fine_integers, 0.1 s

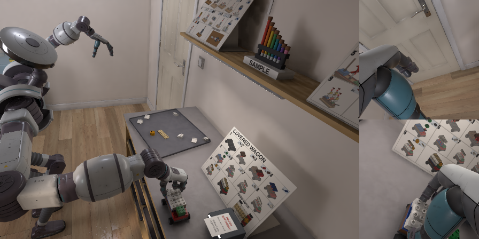R 629 -744 83, 0 1 -100, 99 -13 0, 37, tips 21 19 153, 21 97 155, 8 56 79. L 600 481 329, 0 0 -100, -98 -18 0, 119, tips 21 14 152, 30 -130 154, 6 -130 154. Camera 269 -1279 866, 46 71 -53, 87 -47 11
62854,-74386,8275,-23580,-20648,-160,3661,2053,1925,15312,2150,9660,15456,847,5592,7894,59956,48093,32936,-24090,20160,0,11900,2140,1352,15194,2992,-12963,15359,581,-13015,15447

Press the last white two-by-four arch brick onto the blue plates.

62857,-74379,8080,-23579,-20645,-158,2126,2236,4618,14816,2474,6980,14971,849,5602,7896,59958,48091,32933,-24089,20161,1,11900,2140,1352,15194,2992,-12963,15359,581,-13015,15447
